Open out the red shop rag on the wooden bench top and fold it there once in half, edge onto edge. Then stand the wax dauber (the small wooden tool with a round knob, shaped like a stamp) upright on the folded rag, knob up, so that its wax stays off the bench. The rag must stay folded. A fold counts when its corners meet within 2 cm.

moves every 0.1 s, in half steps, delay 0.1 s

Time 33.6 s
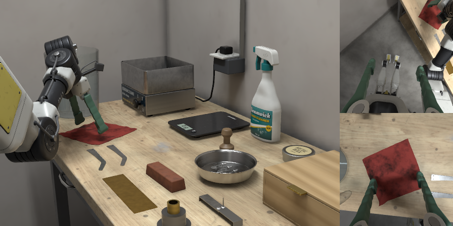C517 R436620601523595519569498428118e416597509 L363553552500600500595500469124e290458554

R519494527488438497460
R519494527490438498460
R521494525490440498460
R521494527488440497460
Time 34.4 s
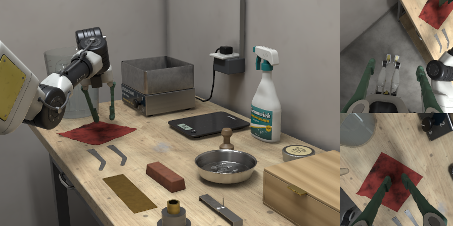C517 R444618614507599515598490515032e418580524 L363553553500600500595500469124e290458554

R521494525488440497500
R521492525488442499500
R519492525490442500500e537414526
R517494521492450500500e521428519
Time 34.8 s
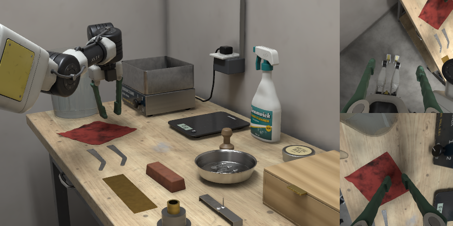C517 R449616619503600508581493558032e427562531 L363553553500600500595500469124e290458554

R513496517494460500500e511436517
R511496517496464500500e503430518
R509498512496474498500e497442514
hold
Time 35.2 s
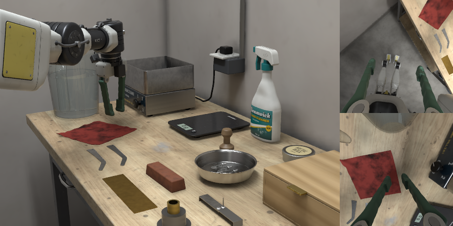C517 R452615622500600503559497580032e430545535 L363553552500600500595500469124e290457554

R502502504500498498500
hold
hold
hold
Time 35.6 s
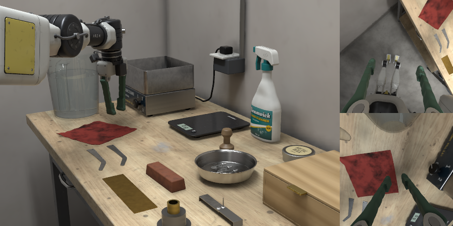C517 R452615623501600503557497582032e430541536 L363553552500600500595500469124e290458554

hold
R496532498e494530496
R492562498500498500500e486544495
R494560500e484530495
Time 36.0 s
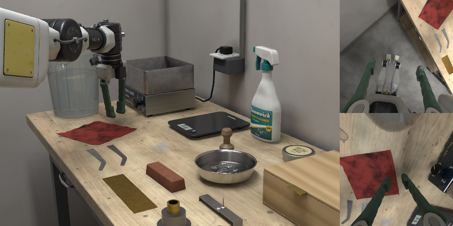C517 R451620623501600503557497582032e429543536 L363553552500600500595500469124e290458554

R500534502e490510500
R500516500e494504500
Re498504500
hold
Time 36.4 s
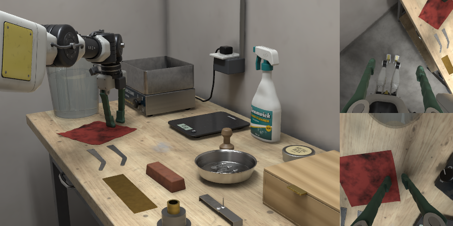C517 R451626623501600503557497582032e427547536 L363553552500600500595500469124e290458554

hold
R490510496500500502468
R487508485500500500500
R491508484
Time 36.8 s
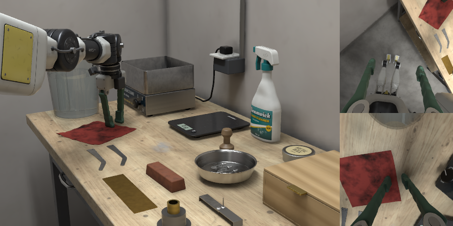C517 R450626622501600503557497582029e427549536 L363553552500600500595500469124e290458554

R498508490
hold
R500502500
hold
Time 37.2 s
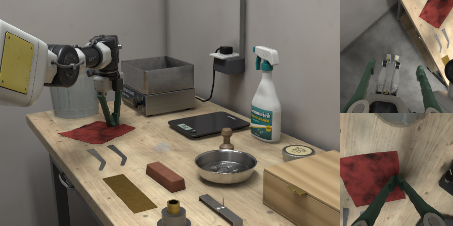C517 R449626621502600503557496582000e427558533 L363553552500600500595500469124e290458554

hold
hold
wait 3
R500486496
R498472494
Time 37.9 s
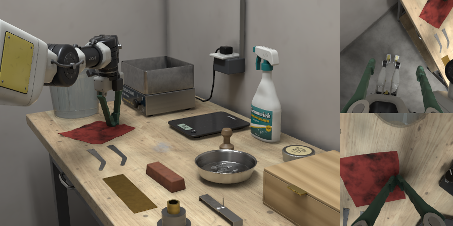C517 R449626620501600503557497582000e427558533 L363553552500600500595500469124e290458554

R498478498
R498492500
hold
hold
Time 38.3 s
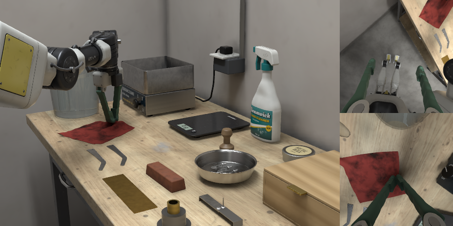C517 R449622620501600503557497582000e426560532 L363553552500600500595500469124e290458554

hold
hold
hold
hold
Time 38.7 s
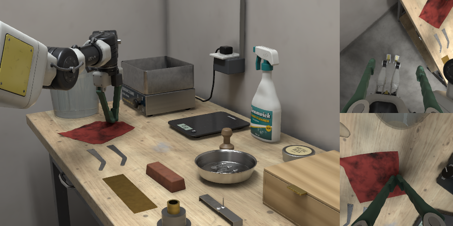C517 R449623620501600503557497582000e426560532 L363553552500600500595500469124e290458554

hold
hold
hold
hold
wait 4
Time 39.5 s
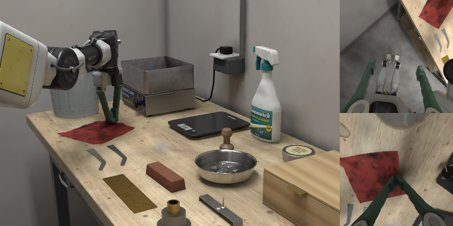C517 R449622620501600503557497582000e426559533 L363553552500600500595500469124e290458554

hold
hold
hold
hold
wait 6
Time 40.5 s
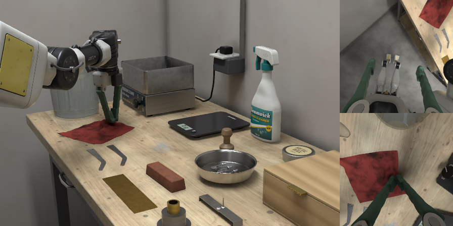C517 R449622620501600503557497582000e426559533 L363553552500600500595500469124e290458554

hold
hold
hold
hold
hold
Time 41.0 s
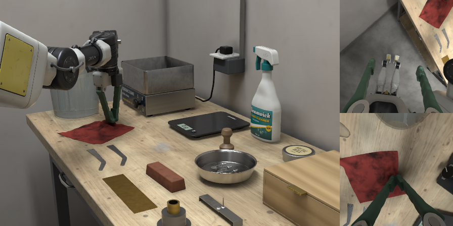C517 R449623620501600503557497582000e426559533 L363553553500600500595500469124e290458554

hold
hold
hold
hold
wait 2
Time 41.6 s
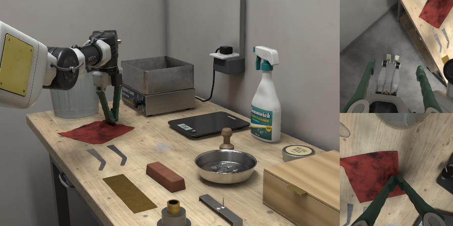C517 R449623620501600503557497582000e426559532 L363553553500600500595500469124e290458554

hold
hold
hold
hold
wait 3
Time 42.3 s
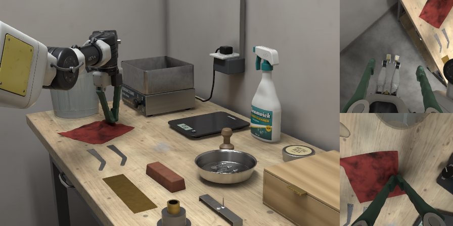C517 R449623620501600503557497582000e426559532 L363553552500600500595500469124e290458554

hold
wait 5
R500500500500500500528
hold
hold
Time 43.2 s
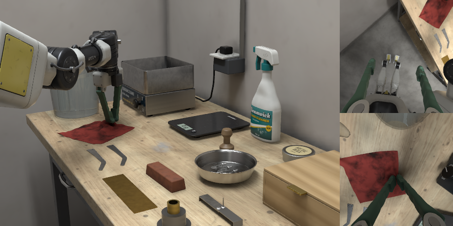C517 R449623620501600503557497582006e426559533 L363553552500600500595500469124e290458554

hold
hold
hold
R500500502
R499498512498500502500
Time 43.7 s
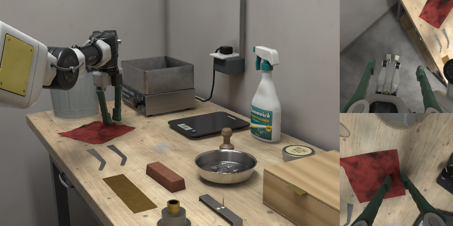C517 R449623620501600503557497582028e426559533 L363553552500600500595500469124e290458554

R501494516496500504500
R506492508496500502500
hold
R502500500500500498500
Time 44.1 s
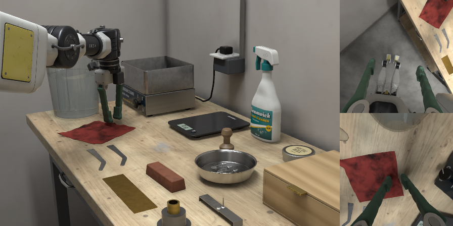C517 R449622622500600500557500582028e427546536 L363553553500600500595500469124e290458554

hold
hold
R498510502
R498520500500498500500e489474512
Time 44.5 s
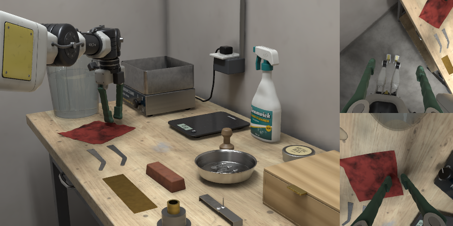C517 R450622622500600500557500582028e427546536 L363553552500600500595500469124e290458554

R498522498500496500500e486486509
R500520498500496500500e488508501
R500518498
hold
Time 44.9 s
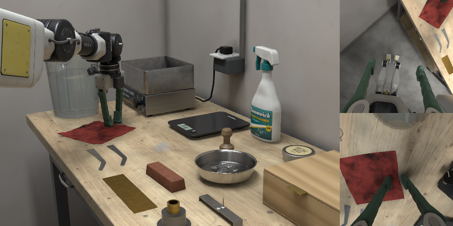C517 R449626621500600500555500584028e425544537 L363553552500600500595500469124e290457554

hold
hold
R502506500500500498472
hold
hold
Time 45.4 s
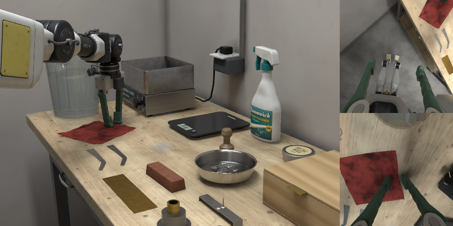C517 R449626621500600500555500584028e425544538 L363553552500600500595500469124e290458554

hold
hold
hold
hold
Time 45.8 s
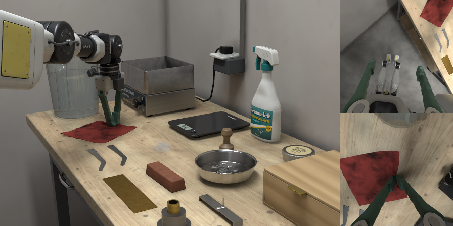C517 R449627621500600500555500584002e424545537 L363553552500600500595500469124e290458554

hold
hold
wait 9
R508500504504500496500e492544494
R508500506508500492500e483586481
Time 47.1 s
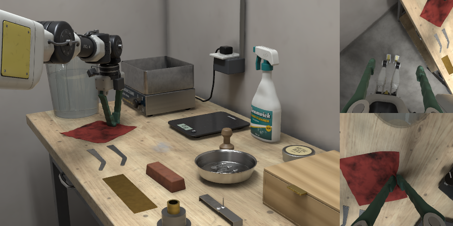C517 R450626622501600500555499584002e424545537 L363553552500600500595500469124e290458554

R494498498508498494500e477598475
R490494496508498494500
R494496496508500494500
R498494498510500492500
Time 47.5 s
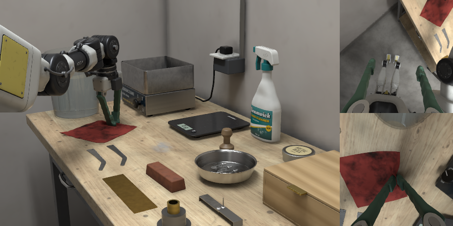C517 R449626622505600507554491584002e421563533 L363553553500600500595500469124e290458554

R498494496514500491500
R496492494521498487500e492572458
R494490494525498483500
R492490494527498481500
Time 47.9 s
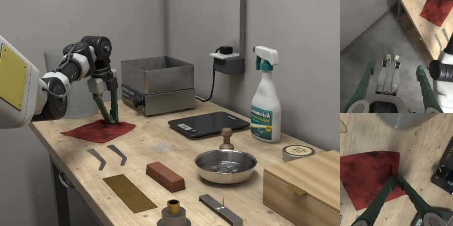C517 R449623621513597521552475582002e419577525 L363553553500600500595500469124e290458554

R492492492529498481500
R494494490531498481500
R494496490531498481500
R492498490531498481500
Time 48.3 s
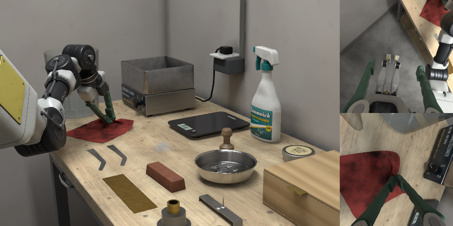C517 R447622619526587541546451574002e420593512 L363553553500600500595500469124e290458554

R492498490531498481500
R492498490531498481500
R490498490531498481500
R491498488531496481500e517532437
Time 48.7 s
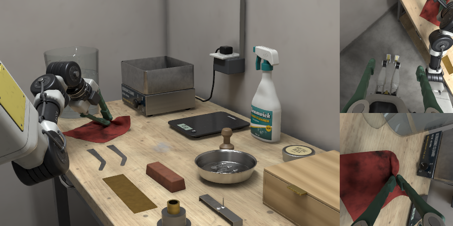C517 R445621616537571560536429561002e424603497 L363553552500600500595500469124e290458554

R489500485531496481500
R489500483531496481500
R487500481531496481500
R487500481533496483500
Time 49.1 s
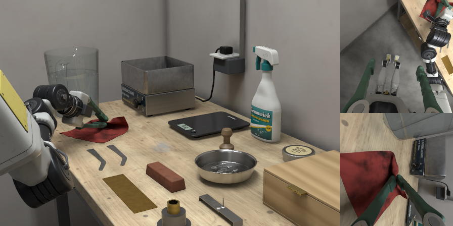C517 R443621613543550575524413544002e428609484 L363553552500600500595500469124e290458554

R483500475527498487500
R472502463514500493500
R464500452504500496500
R462502448
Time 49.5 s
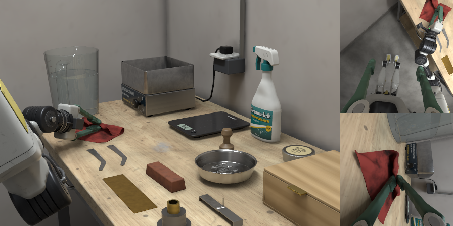C517 R438621606545534583517406530002e428613473 L363553553500600500595500469124e290458554

R470502457
hold
R498500498
R500500502
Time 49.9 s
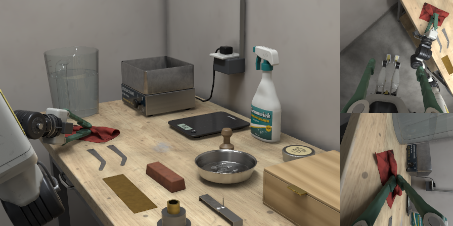C517 R433621598545534583516406530002e426615467 L363553552500600500595500469124e290458554

hold
R500500500
hold
hold
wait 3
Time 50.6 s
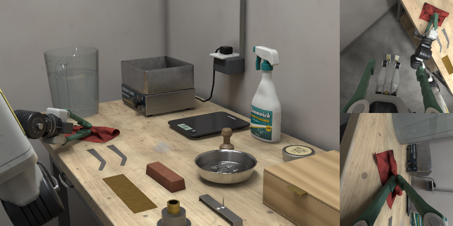C517 R433621599545534582516406530002e426615467 L363553553500600500595500469124e290458554

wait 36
R495500488500496500500
R491500476500494500500
R493500482500494500500
R498500494
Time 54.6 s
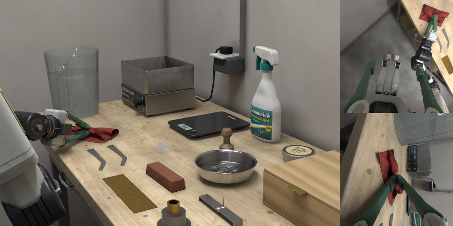C517 R431621595543534584515406531002e427615464 L363553553500600500595500469124e290458554

hold
hold
hold
R500500500500500500516
hold
